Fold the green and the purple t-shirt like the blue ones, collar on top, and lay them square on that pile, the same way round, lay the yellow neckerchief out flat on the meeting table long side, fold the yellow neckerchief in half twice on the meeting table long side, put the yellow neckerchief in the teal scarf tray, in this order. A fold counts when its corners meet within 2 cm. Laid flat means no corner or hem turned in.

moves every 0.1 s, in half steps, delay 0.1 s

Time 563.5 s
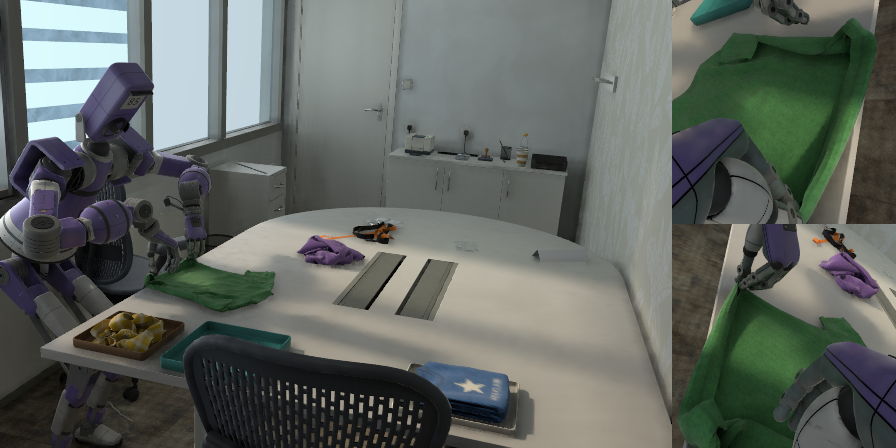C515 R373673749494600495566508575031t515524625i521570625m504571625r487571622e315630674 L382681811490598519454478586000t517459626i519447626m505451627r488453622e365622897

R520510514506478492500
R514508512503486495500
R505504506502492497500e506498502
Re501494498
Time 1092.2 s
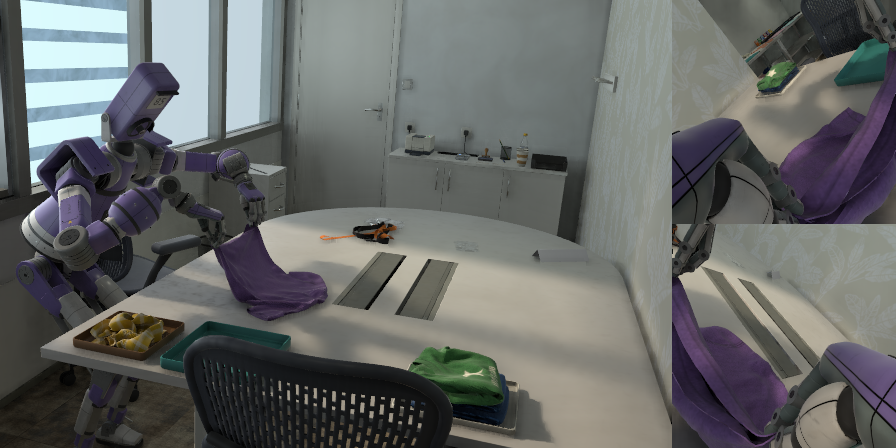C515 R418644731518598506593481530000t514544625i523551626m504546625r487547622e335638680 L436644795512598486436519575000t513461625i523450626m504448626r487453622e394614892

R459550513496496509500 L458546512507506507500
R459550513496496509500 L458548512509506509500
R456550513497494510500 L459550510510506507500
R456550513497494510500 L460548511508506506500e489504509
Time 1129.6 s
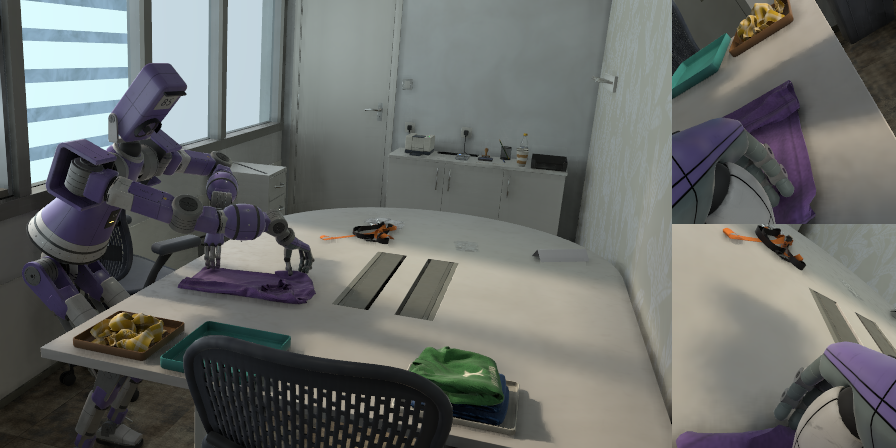C515 R474686800504600504569495572033t515523624i521571625m504572626r488572622e391629750 L400687808500600502497497600033t515477625i521429625m504429625r487429621e387618901

R500512503 L500512500
Rt500499500
Li500500501
R500506497
hold
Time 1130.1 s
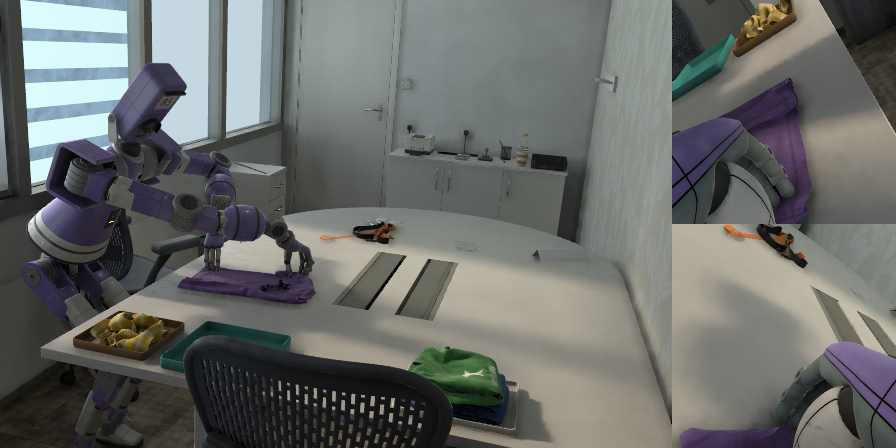C515 R475688801504600503569495572034t515522624i521571625m504572626r488572622e391628752 L400689808501600500496500600032t515477625i521430625m504430625r487429621e386619901

L500504503
Rt500502500i500498500m500497500r500497500 Lt500496500i500503500m500502501r500502500
Rt500504500i500496500m500495500r500494500 L500504503502500501500t500494500i500506500m500504500r500504500
Ri500496500m500494500 Lm500505500
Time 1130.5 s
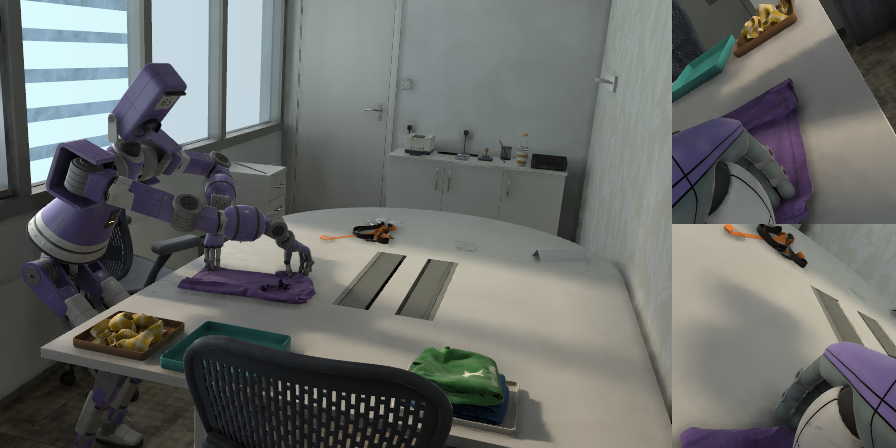C515 R474688801504600503569495572033t515523624i521571625m504571626r488571622e391628752 L400689808501600500496500600031t515476625i521431626m504430625r487429621e386619901

Rt500504500i500496500m500494500r500494500 Lt500495500i500506500m500505500r500504500
Rt500503500i500496500m500494499r500494500 Lt500495500i500506500m500505500r500504500
Rt500503500i500496500m500494499r500494500 Lt500495500i500506500m500505500r500504500
Rt500504500i500496500m500495500r500494500 Lt500495500i500506500m500505500r500504500
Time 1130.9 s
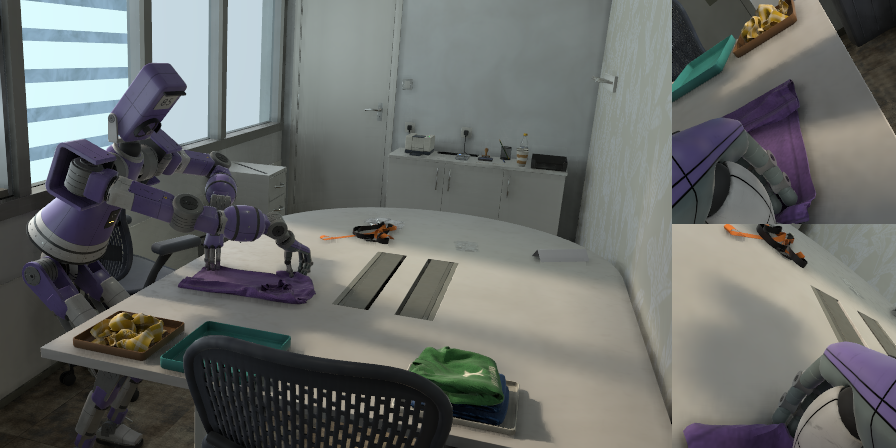C515 R474688801504600503569495572022t515527624i521565625m504563625r488563622e391628752 L400689808500600500496500600016t515469625i521438626m504437625r487435621e386619901

Ri500496500m500496500r500494500 Lt500495500i500506500m500505500r500504500
Rt500504500i500496500m500496500r500494500 Lt500495500i500506500m500505500r500504500
Rt500504500i500495500m500495500r500494499 Lt500495500i500506500m500505500r500504500
Rt500504500i500495500m500495500r500494499 Lt500494500i500507499m500505500r500504500
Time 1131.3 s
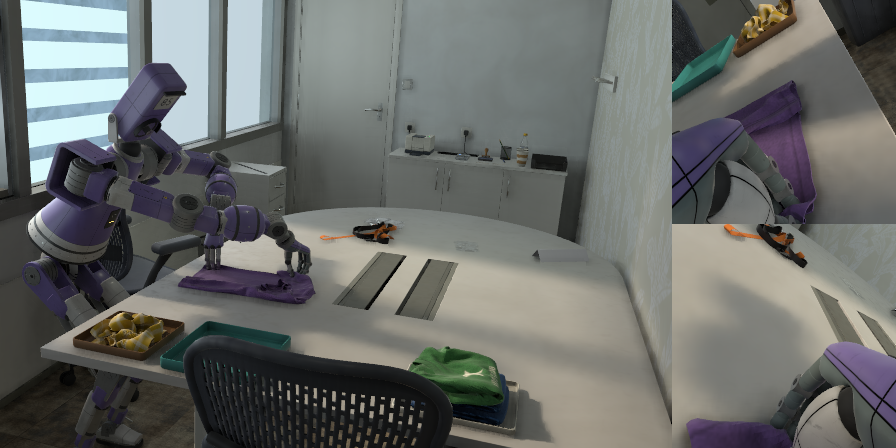C515 R474688801504600503569495572012t515531624i521560625m504557625r488554622e391628752 L400689808500600500496500600003t515463625i521446626m504444625r487440621e386619901

Rt500505500i500495500m500495500r500494500 Lt500492499i500507498m500505500r500504500
Rt500505500i500495500m500494500 Li500504499m500506500r500504500
Rt500506500i500494500m500494500r500497500 Lt500495498m500506499r500504500
Rt500502499i500494499m500494499 Lt501488497i499507498m501502499r500508500
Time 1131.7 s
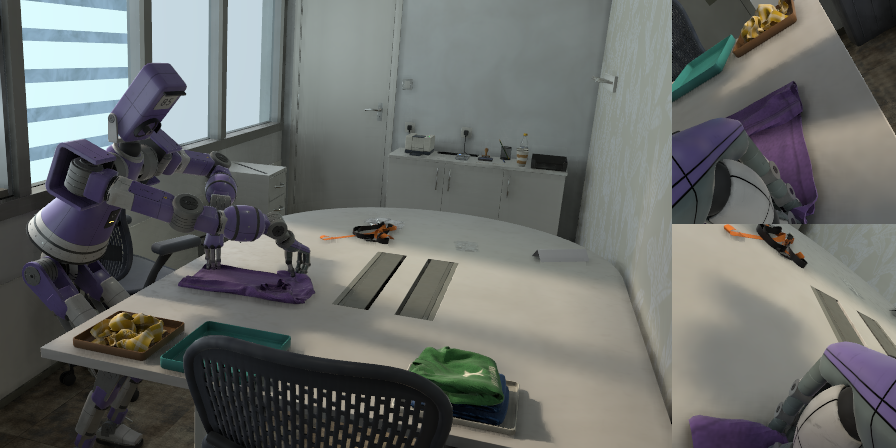C515 R474688801504600504569495572005t515533625i521555626m504553626r488548622e391628752 L400689808500600500496500600001t515463626i521448626m504448626r487445621e386619901

Rt500502499i500493498 Lt502477492i499513495m501504497
Rt501514496i499493497m501494497 Lt504467486i498519492m501507496
Rt503525492i498488495m501492496 Lt504465484i497520491m501509495
Rt504533486i498484492m501490494
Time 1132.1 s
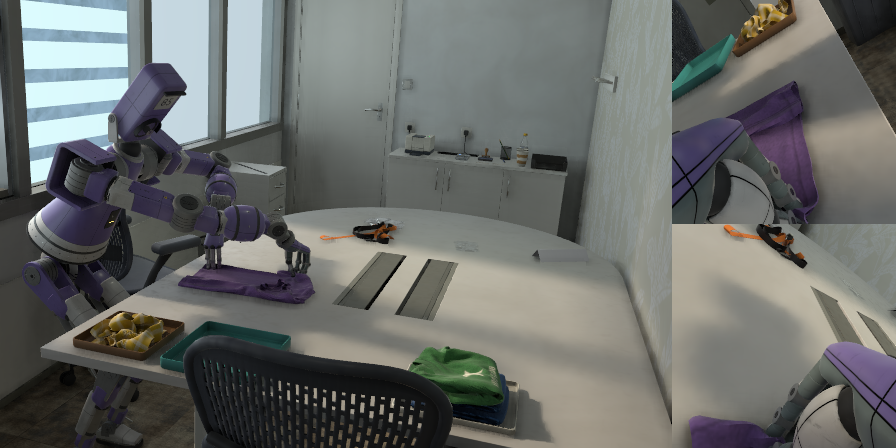C515 R475688801504600504569495572000t515535625i521550625m504549626r488547622e391628752 L400689808500600500496500600000t515463626i522449626m504448625r487453621e386619901

hold
R500502497 L501502498502502501500
R499496492 L501498496
R498488486503502500500e502500460 L500490493504502501500
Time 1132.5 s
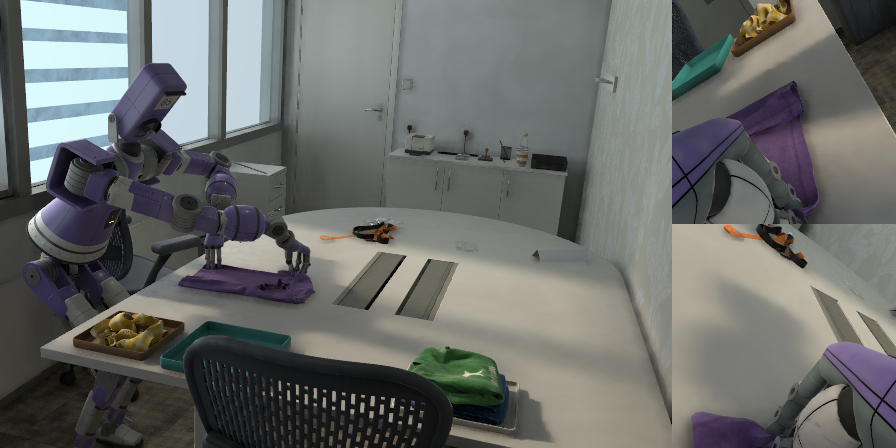C515 R474688800504600504569495572000t515537624i521551625m503549626r488547622e391628751 L400689808500600501497499600000t515463626i522449626m505448625r487453621e386619901

R496480482504502498500t503529487e505494445 L499484492506504499500
R495474479i498483492e503486448 L499482492507506500500
R494472481501500498500e502484452 L500480490507504500500
R494476484501500498500e502484460 L500482490504504501500
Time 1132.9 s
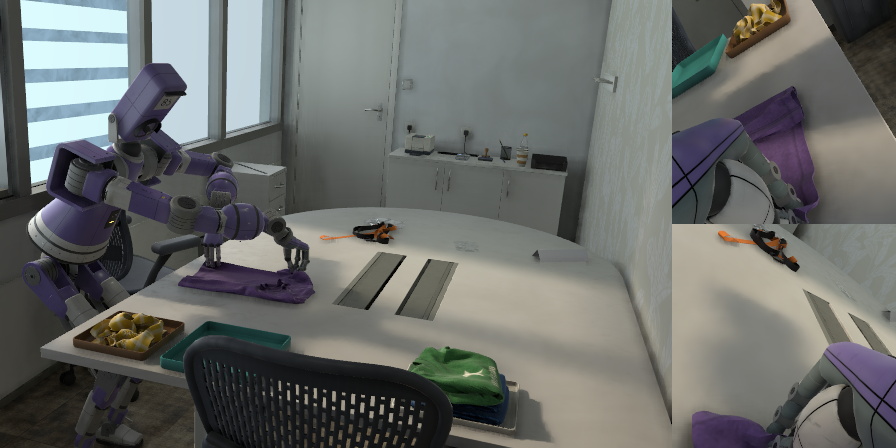C515 R474683797505600505570493571000t515538624i521551626m503549626r488547622e392627741 L400685806500600505500495600000t516463626i522448626m505448625r487453621e389619899

R495484489503502500500e501486471 L499488492504504501500
R497490493 L500494497
hold
L500500500
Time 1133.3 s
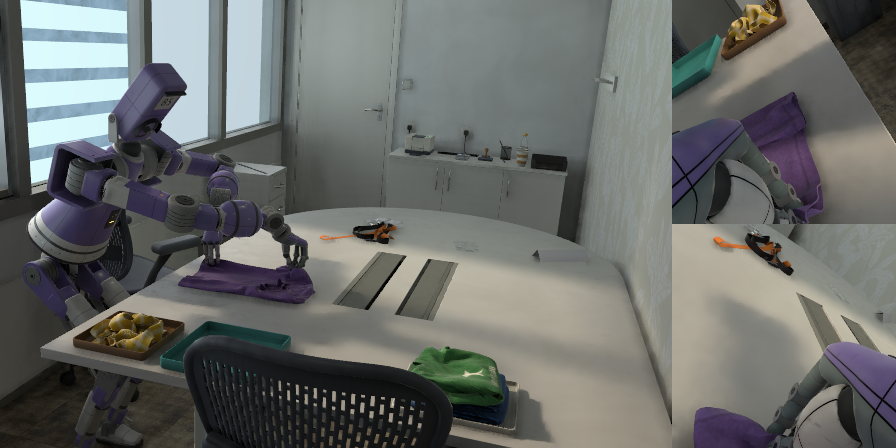C515 R473680794506600506570491571000t515538624i521551626m503549626r488547622e392624735 L399683805500600507502493600000t516463626i522448626m505448625r487453621e391619897

hold
hold
R499494494501500498500 L498498496
R498486486502500497500 L497496493502502501500
R495480477506502495500 L498494489503504500500
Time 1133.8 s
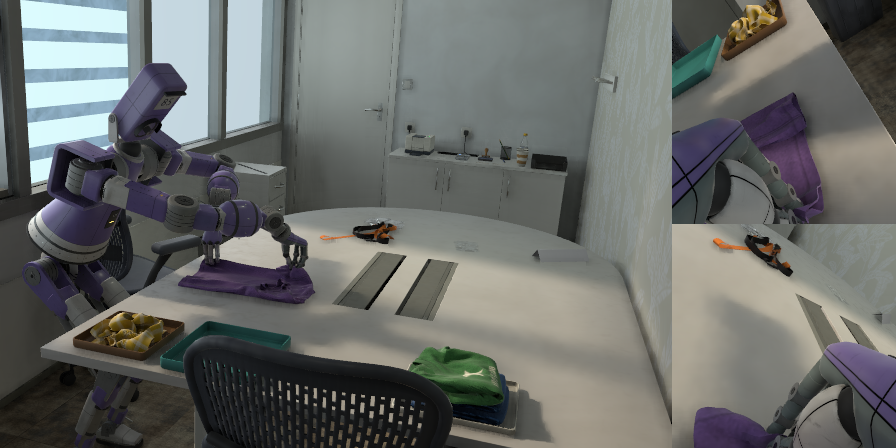C515 R473679794507600507570491571000t515538624i521551626m503549626r488547622e392624734 L399683804500600508502492600000t516463626i522448626m505448625r487453621e391620897

R491478471506502495500 L498492486504504498500
R490480469506502495500 L496488482
R493480468507502493500 L497488480504502501500
R493478465506500495500 L497488480504504501500
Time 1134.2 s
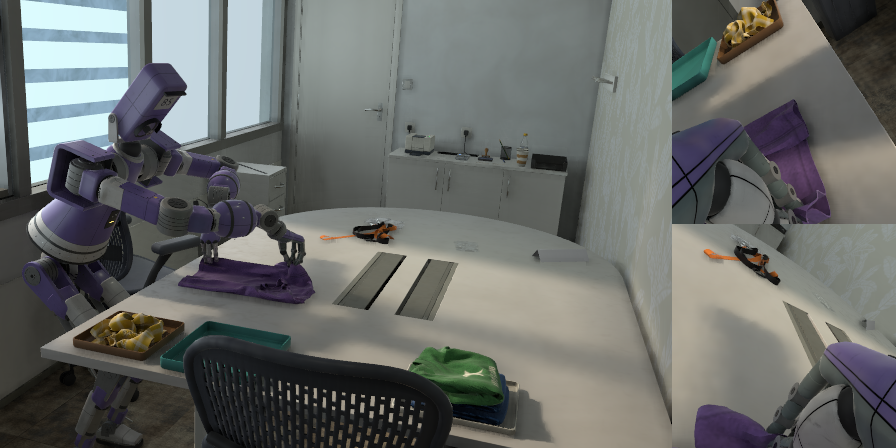C515 R471674787512599511571484569000t515538624i521551626m503549626r488547622e390624723 L399680801501599510504490599000t516463626i522449626m505448625r487453621e395621894

R491476464506500495500 L497488480
R493478465506500495500 L495490479502502501500
R493486465506500495500e483498461 L495492477503502500500
R491500467506500495500e481504465 L494498474503502500500
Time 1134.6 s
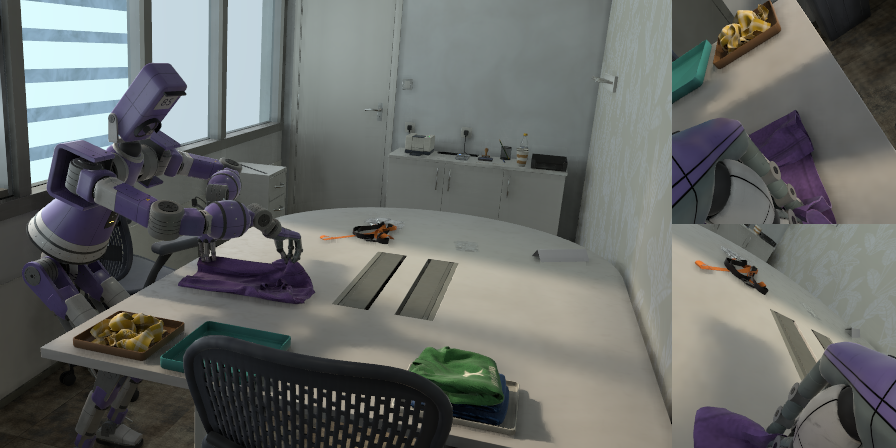C515 R469669780516597516570477568000t515538624i521551626m503549626r488547622e386624713 L398678797500599512506488599000t516463626i522449626m505448625r487453621e399622889

R491514467506500495500e479514468 L491506474503500500500
R492526470506500495500 L491512474504500501500
R492532473506498495500 L492516473
R492532473506500495500 L492518473503500500500
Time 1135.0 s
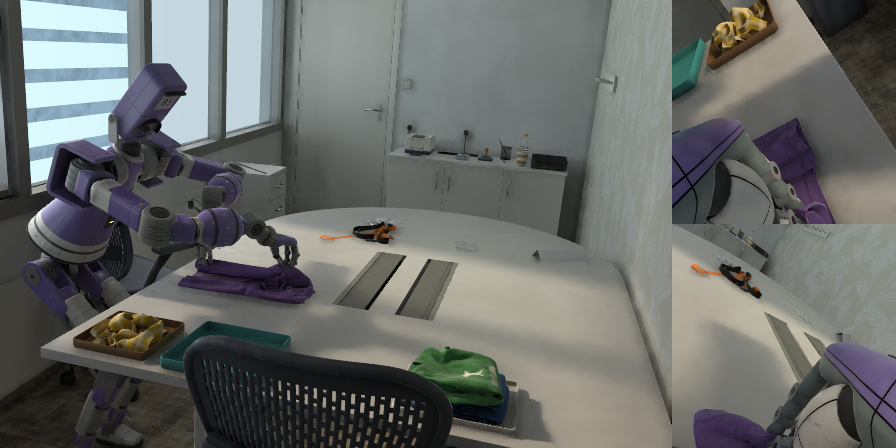C515 R468673773521596520569471567000t515538624i521552626m503549626r488547622e381627706 L396680791501599515507485599000t516463626i522449626m505448625r487453621e404625882

R493530475506500495500 L493520475504500498500
R495524479503500495500 L497516480e513508475
R499518484502500497500 L498512486503500500500
R499510492 L497508493
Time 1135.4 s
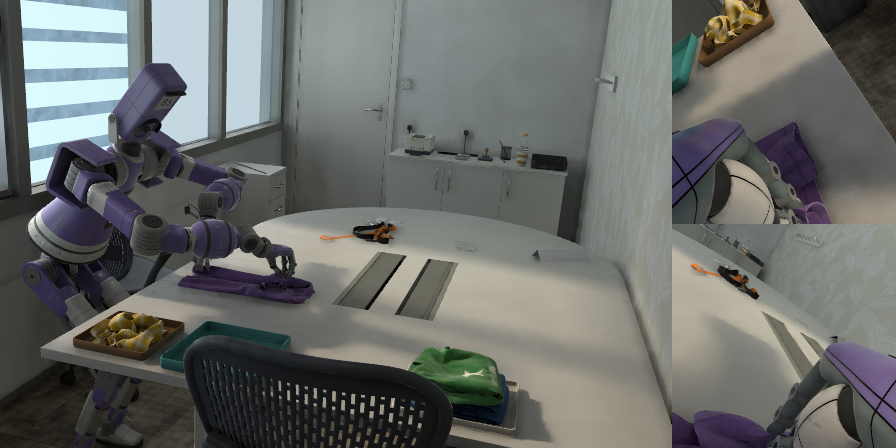C515 R467678769524594523567467566000t515538624i521552626m503549626r488547622e377633703 L395683786501599517506483598000t516463626i522449626m505448625r487453621e407628876

hold
R500500500 L500500500
hold
hold
R497508493502500497500 L501504498
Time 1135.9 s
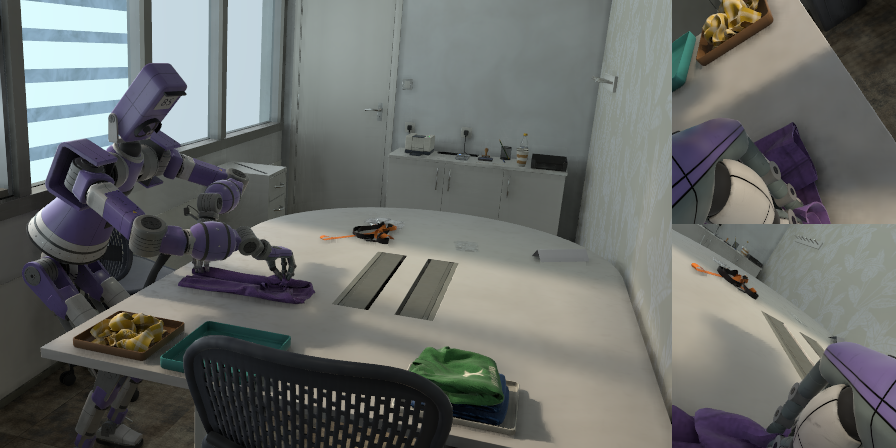C515 R466679768524594524567466566000t515538624i521552626m503549626r488547622e376634703 L395684785501598518506482598000t516463626i522449626m505448625r487453621e408629874

R496516488503500495500 L501510496
R497514490505500496500
L498502499
hold
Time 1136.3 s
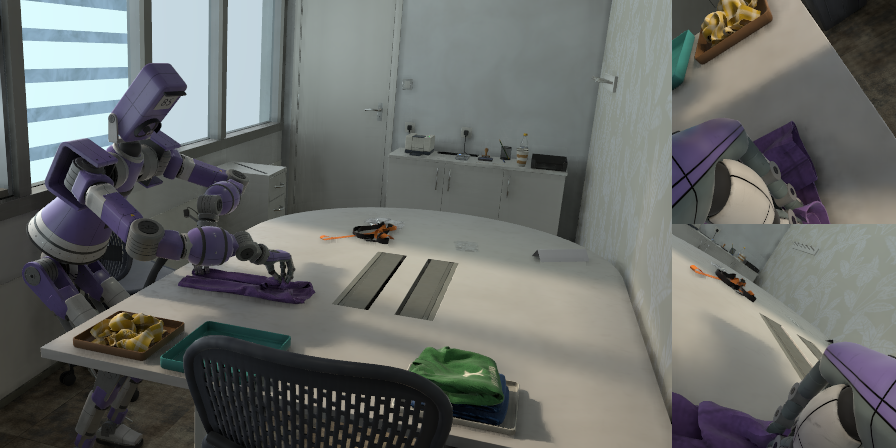C515 R466682766527593527566462565000t515538624i521552626m503549626r488547622e374636702 L395685785501598518506482598000t516463626i522449626m505448625r487453621e408630873

R501500498
hold
hold
hold
R500500500496500502500 Lt503466484
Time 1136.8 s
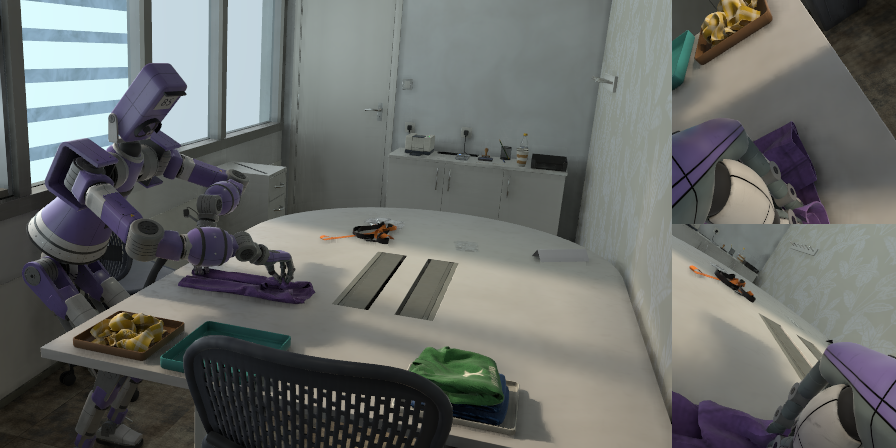C515 R466682766527593527566462565000t515538624i521552626m503549626r488547622e374636702 L394685785501598518506482598000t516463626i522449626m505448625r487453621e408630873

R500500497494500505500t502518492i499491495m502498497r499506501 L500500497t502477490i498511495m499502497r500495501
R501498496493500507500t501500499i500507500m500512500r499518502 L500498497t500497497i499494500m499491500r499485501
R501498496491500509500t500486500i500517500m501518500r499520500 L500498497t499512499i499484500m499486500r500482501
R500498497490500510500t500482501i500517499m501516499r501513499 L500500497t500516499i499483499m500484500r501488499
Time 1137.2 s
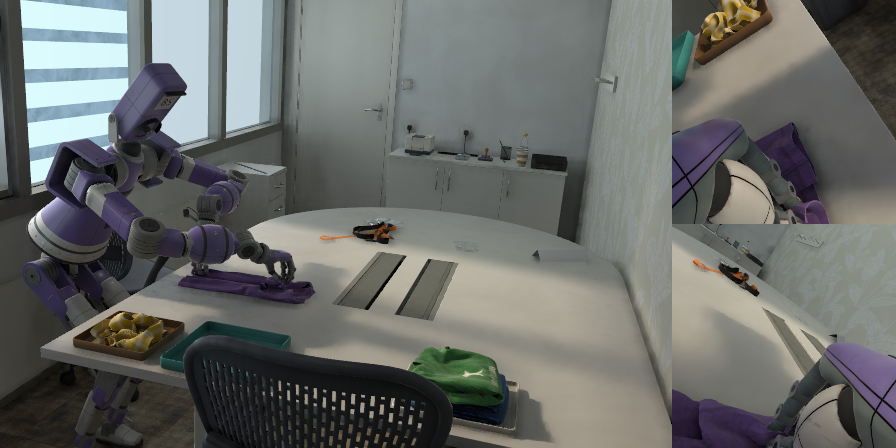C515 R466682765524594523567467566000t515539623i521555626m503553625r487554623e375634702 L394685784501598518506482598001t515461625i522446626m504445625r487447622e408630873

R500498497490500510500m501512500r501509499 L500500497i499487499m500490500r501490499
R501496496491500509500t500495500i500504500m500505500 L498500496t500506500i499495499
R499500494491500509500 L498500496t500501500
R501500496491500509500 L500500497i500501500
